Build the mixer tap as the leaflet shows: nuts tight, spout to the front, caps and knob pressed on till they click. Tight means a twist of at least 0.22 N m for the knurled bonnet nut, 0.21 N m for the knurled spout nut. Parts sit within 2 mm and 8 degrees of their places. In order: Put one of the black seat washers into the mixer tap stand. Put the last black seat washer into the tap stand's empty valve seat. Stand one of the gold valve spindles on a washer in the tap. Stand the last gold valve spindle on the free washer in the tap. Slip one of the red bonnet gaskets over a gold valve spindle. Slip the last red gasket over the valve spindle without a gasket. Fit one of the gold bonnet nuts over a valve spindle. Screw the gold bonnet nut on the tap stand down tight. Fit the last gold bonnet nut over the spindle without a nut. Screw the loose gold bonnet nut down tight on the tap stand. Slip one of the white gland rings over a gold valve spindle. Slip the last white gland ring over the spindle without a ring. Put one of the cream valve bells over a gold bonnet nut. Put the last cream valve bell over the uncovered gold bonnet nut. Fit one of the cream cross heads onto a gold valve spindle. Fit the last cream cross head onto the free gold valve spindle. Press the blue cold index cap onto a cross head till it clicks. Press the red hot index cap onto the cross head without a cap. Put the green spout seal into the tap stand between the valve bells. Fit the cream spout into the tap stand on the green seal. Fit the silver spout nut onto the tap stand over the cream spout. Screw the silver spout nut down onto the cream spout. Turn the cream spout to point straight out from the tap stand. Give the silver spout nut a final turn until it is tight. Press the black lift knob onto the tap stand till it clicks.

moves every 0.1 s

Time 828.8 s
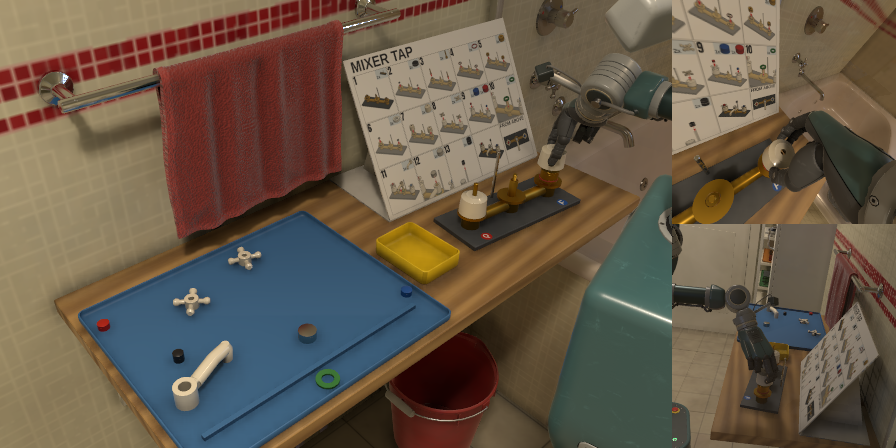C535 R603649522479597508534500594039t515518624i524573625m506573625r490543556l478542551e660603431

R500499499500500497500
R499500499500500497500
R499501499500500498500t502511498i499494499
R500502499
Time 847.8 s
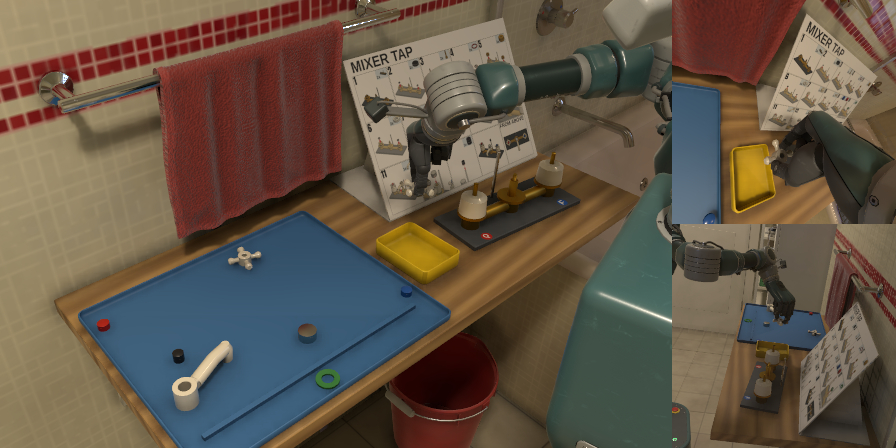C535 R535638477499600500495500600009t516529624i515561626m507544567r490541560l478540554e617583463

R532496517500509499500
R532498518500509500500
R531499520500509500500
R531501521500509500500t499504499m500500501
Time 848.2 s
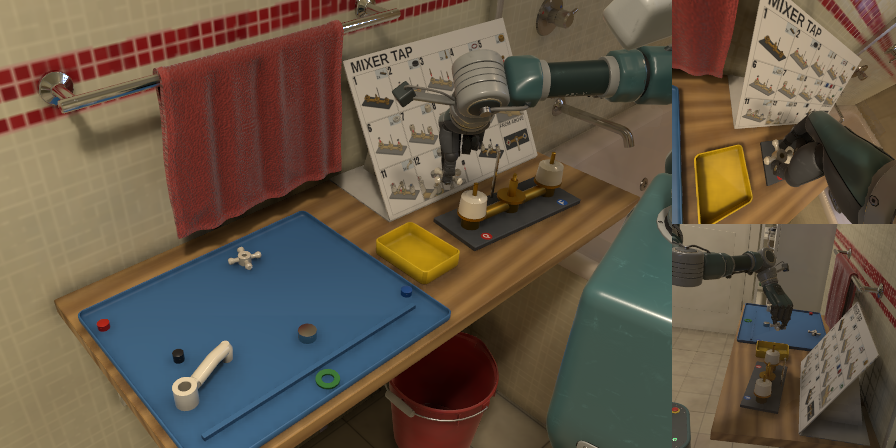C535 R548637486500600500508500600009t516529624i515561626m507544567r490541560l478540554e628586459

R531502522501510500500
R530503521501509500500
R526504519500508499500
R518509512500505499500
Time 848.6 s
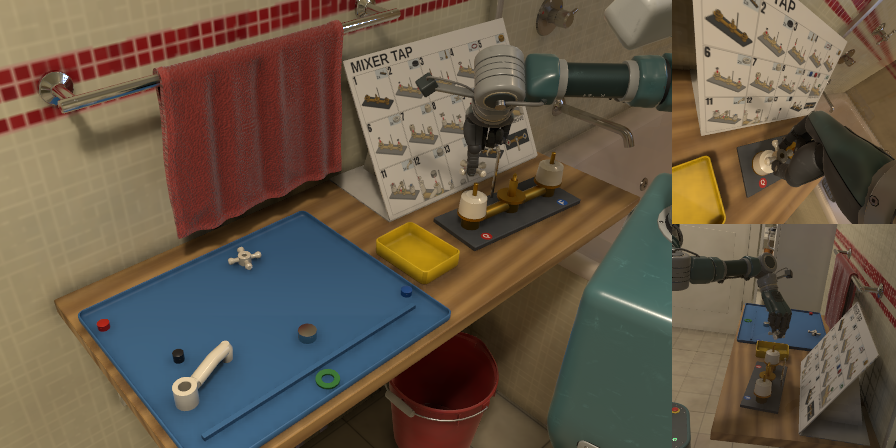C535 R559639494500600500520500598009t515529624i515561626m507544568r490541560l478540554e636588455

R510514505500503500500
R504514501
R502510499
R500505498501500500500
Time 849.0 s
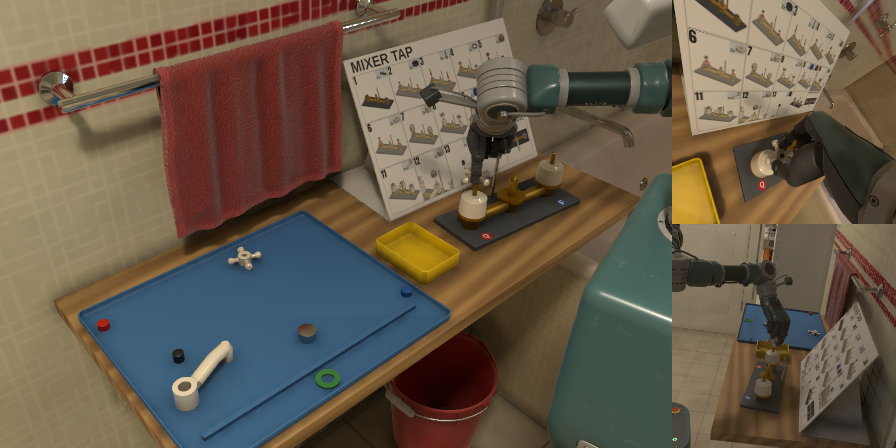C535 R561644495500600500522500598009t515529624i515561626m507544568r490541560l478540554e637589454

R500502498
hold
R500499499
hold
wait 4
